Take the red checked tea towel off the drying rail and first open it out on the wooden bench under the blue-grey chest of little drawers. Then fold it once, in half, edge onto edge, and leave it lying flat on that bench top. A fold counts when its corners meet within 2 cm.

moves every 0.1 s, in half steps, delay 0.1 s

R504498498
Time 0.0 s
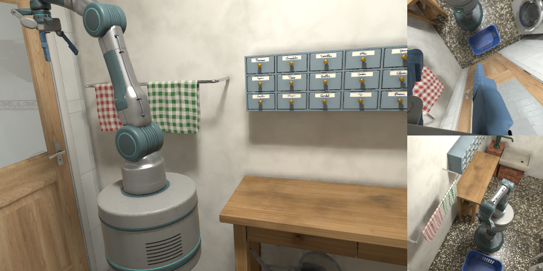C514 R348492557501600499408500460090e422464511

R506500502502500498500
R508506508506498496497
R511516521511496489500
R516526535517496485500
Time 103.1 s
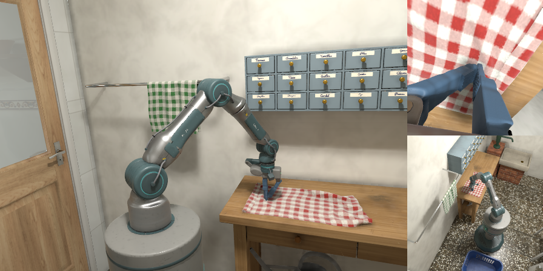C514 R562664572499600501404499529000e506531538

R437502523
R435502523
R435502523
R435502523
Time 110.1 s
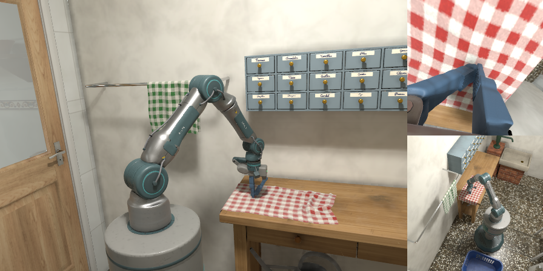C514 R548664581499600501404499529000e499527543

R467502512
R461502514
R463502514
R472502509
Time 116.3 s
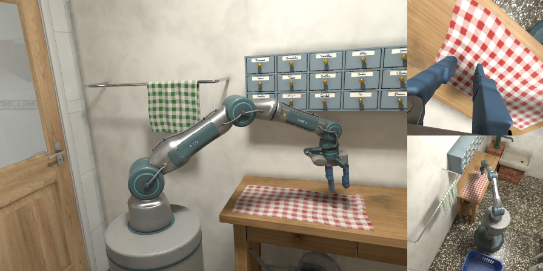C514 R621638536512599502401511503042e525544516

R452452492496482508500
R470470495498488506500
R484486499
R494494500
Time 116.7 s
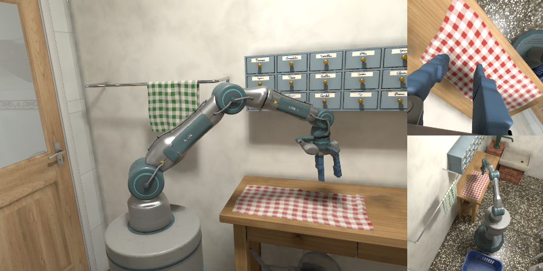C514 R611627534506600501401506489052e518534515

R498496500
hold
hold
hold
hold
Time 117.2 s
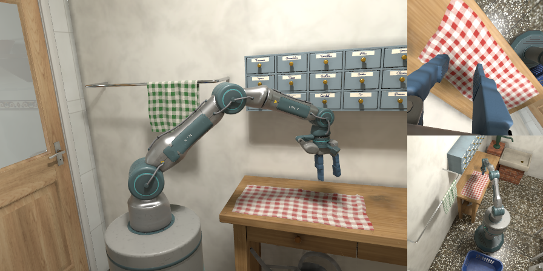C514 R611627534505600501401505489052e518534515

R496498498
hold
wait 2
R482502503498494500500
R462508506498488500500
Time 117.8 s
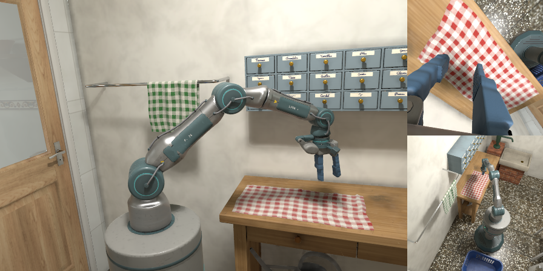C514 R610627534505600501401505489052e518534515

R430516511498478502500
R407524513496470504500
R393530515496464504500
R389530515496462504497
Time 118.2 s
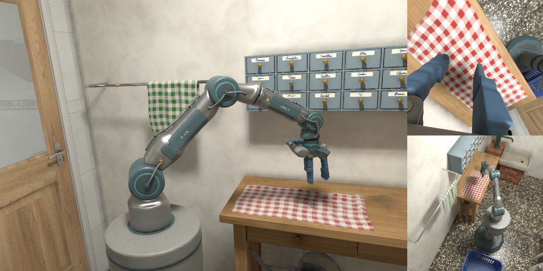C514 R598631536503600500403503474052e511527516

R387530516496462506500
R389530517496464506500
R389532517496464506500
R389530515496462506500
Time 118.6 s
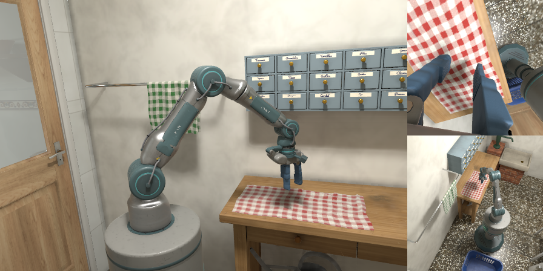C514 R574638539501600498414500449049e500518517

R389530513496462506500
R389530513496464506500
R389530515496464506500
R391530515496464506500
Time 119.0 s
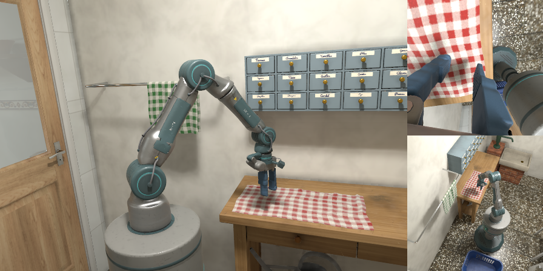C514 R551645542499600495431495427049e491512520

R393530515496464506500
R399528513496466506500
R422522510498474504500
R448512505500484504500
